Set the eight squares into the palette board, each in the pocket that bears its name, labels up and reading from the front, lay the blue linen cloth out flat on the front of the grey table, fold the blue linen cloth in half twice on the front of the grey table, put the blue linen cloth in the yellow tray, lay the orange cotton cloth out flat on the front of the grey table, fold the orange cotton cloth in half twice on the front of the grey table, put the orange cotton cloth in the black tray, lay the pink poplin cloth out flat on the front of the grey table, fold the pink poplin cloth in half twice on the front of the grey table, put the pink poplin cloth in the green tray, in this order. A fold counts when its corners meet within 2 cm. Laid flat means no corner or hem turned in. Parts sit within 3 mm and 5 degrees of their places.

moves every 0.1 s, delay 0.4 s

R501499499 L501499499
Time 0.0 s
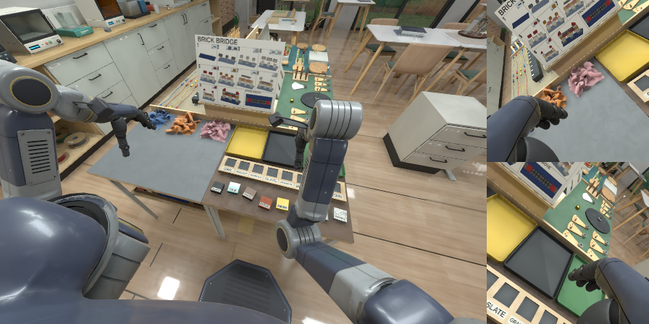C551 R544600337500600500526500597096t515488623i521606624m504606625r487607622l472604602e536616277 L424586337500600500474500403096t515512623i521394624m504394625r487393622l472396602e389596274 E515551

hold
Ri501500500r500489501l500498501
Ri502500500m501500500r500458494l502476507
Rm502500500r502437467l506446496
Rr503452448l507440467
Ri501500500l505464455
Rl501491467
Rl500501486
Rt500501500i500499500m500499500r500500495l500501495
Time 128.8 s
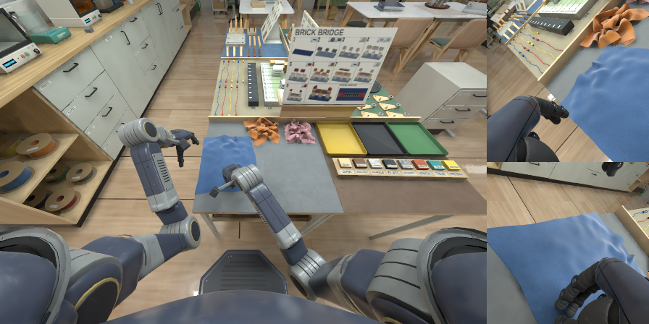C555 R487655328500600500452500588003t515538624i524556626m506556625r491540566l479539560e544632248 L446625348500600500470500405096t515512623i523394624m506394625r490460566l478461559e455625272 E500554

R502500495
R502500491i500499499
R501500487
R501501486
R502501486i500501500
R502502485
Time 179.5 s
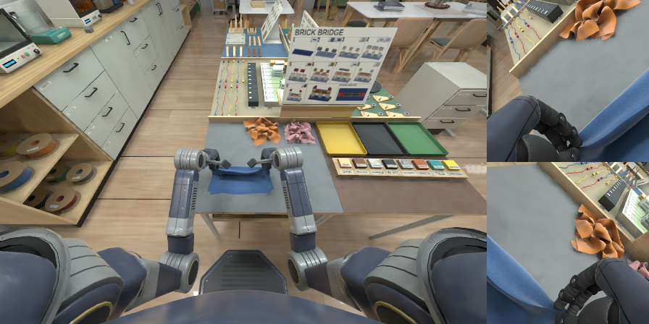C555 R525648345500600500485500599000t516541623i525554625m506553624r489543556l478542551e544631252 L468648345500600500485500401000t517456623i525445625m506450624r490457556l479458551e456631251 E500554

R500502501
hold
hold
hold
hold
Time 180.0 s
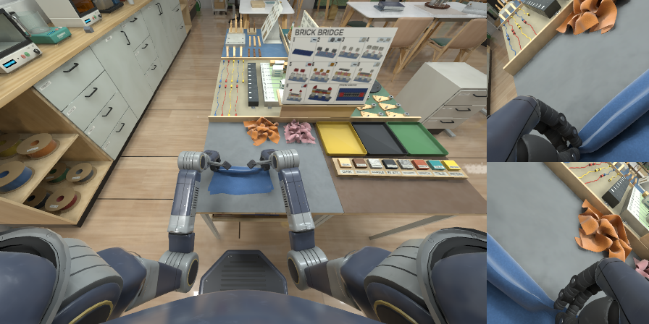C555 R525654349500600500485500599000t516541623i525554625m506553624r489543556l478542551e544631252 L468654348500600500485500401000t517456623i525445625m506450624r490457556l479458551e456631251 E500554

R500501500 L500501500
R500503500
R500503500 L501502500
R500504500 L501503499
L501503499
R500502500 L501502499
hold
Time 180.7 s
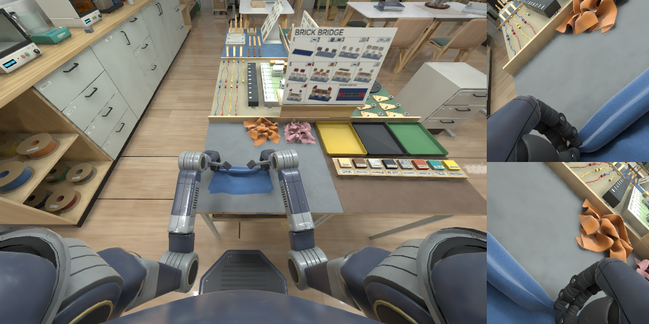C555 R525655349500600500485500599000t516541623i525554625m506553624r489543556l478542551e544631252 L468655348500600500485500401000t517456623i525445625m506450624r490457556l479458551e455632251 E500554

hold
hold
Rt502519491i497489495m500492495r500500501l501500501 Lt501481491i496511495m500507496r500500501l500500501
Rt500503498i498501499m500504499r501498503 Lt499498498i498499499m500494500r500501502l500500503
Rt499485501i499515500m500517501r500499505l501499504 Lt498518501i499486500m500482501r500501505l501502506
